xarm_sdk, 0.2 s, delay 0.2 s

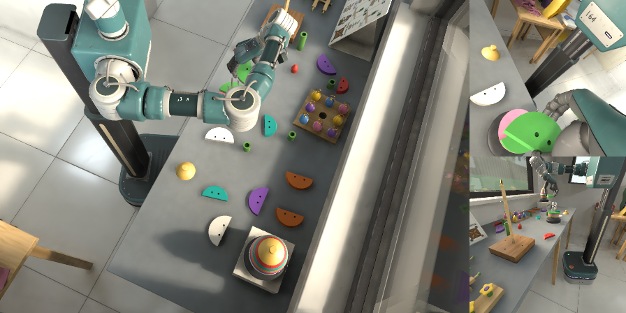R 416 89 1025, 1 1 -100, -97 -24 -2, 50, tips 15 16 124, 24 81 125, 7 81 125, -10 43 56, -22 42 51. Base. Camera 384 -652 2061, 1 38 -93, 100 6 4
arm.set_servo_cartesian([416.0, 89.5, 1024.8, -179.1, 0.4, -76.2])
arm.set_gripper_position(441)
arm.move_thumb(15.5, 15.8, 124.5)
arm.move_index(24.0, 80.5, 125.2)
arm.move_middle(6.5, 80.7, 124.9)
arm.move_ring(-10.4, 43.1, 56.1)
arm.move_little(-21.9, 41.8, 51.3)
base.move(0.0, 0.0, 0.0)

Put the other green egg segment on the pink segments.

arm.set_servo_cartesian([401.3, 78.4, 1025.3, -179.4, 0.2, -59.6])
arm.set_gripper_position(311)
arm.move_thumb(16.0, 26.9, 123.3)
arm.move_index(23.5, 74.8, 124.6)
arm.move_middle(6.4, 76.1, 124.0)
arm.move_ring(-10.7, 42.7, 55.6)
arm.move_little(-21.5, 41.8, 51.3)
